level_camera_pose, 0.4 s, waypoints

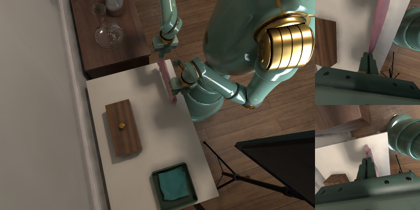R 23 769 493, -16 99 -4, 95 16 28, 3. L 88 770 289, -26 96 -8, 93 28 26, 3. Base. Camera 1738, 0 96 28, 100 0 0
R506692373484599496595516528003 L522693322474596492593528526003 B500500500

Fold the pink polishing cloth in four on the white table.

R504694373484599496595516528003 L520695322474596492593527526004
